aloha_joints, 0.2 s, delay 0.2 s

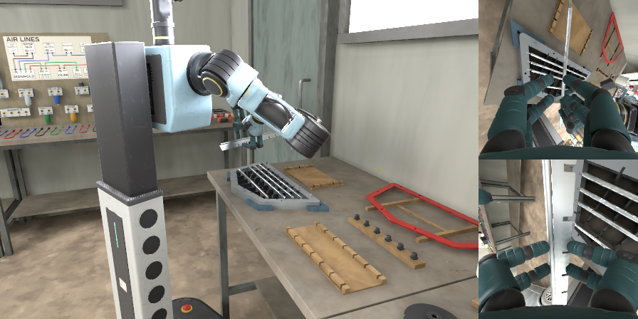R joints 38 41 -56 122 -109 69 -26, 370 2 147, 0 62 -78, 0 -78 -62, 19, tips 19 -18 108, 19 18 108, -19 18 108, -19 -18 109. L joints 71 47 -73 105 -78 66 -37, 463 55 213, -2 -60 -80, 4 -80 60, 12, tips 18 14 131, 19 -14 131, -19 -14 131, -19 14 131. Torso joints 738. Base. Camera -518 -906 467, 66 69 -29, 72 -70 -2
[1.241, 0.828, -1.282, 1.826, -1.370, 1.158, -0.652, 0.11, 0.018, 0.014, 0.131, 0.019, -0.014, 0.131, -0.019, -0.014, 0.131, -0.019, 0.014, 0.131, 0.663, 0.707, -0.976, 2.129, -1.894, 1.210, -0.451, 0.17, 0.019, -0.018, 0.108, 0.019, 0.018, 0.108, -0.019, 0.018, 0.108, -0.019, -0.018, 0.109, 0.738, 0.000, 0.000, 0.000]

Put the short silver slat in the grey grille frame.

[1.202, 0.754, -1.316, 1.795, -1.435, 1.081, -0.626, 0.11, 0.019, 0.015, 0.131, 0.019, -0.014, 0.131, -0.019, -0.014, 0.131, -0.019, 0.014, 0.131, 0.662, 0.708, -0.975, 2.130, -1.894, 1.209, -0.451, 0.04, 0.019, -0.014, 0.106, 0.019, 0.009, 0.101, -0.019, 0.011, 0.104, -0.019, -0.014, 0.107, 0.738, 0.000, 0.000, 0.000]
